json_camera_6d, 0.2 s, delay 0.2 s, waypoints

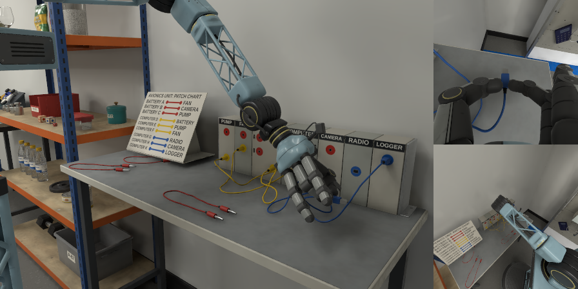R 271 123 801, 56 74 -37, -62 9 -78, 8, tips 0 -18 158, 30 102 174, 0 14 160, -30 94 177. Base. Camera 412, -1 -97 -24
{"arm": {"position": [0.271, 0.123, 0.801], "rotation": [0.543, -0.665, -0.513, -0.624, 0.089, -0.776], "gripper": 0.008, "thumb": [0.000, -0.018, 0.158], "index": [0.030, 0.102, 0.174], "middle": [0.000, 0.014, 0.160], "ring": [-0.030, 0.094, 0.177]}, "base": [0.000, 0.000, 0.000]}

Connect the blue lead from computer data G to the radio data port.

{"arm": {"position": [0.279, 0.113, 0.809], "rotation": [0.579, -0.682, -0.447, -0.518, 0.116, -0.847], "gripper": 0.000, "thumb": [0.000, -0.008, 0.152], "index": [0.030, 0.106, 0.172], "middle": [0.000, -0.004, 0.149], "ring": [-0.030, 0.093, 0.177]}, "base": [0.000, 0.000, 0.000]}
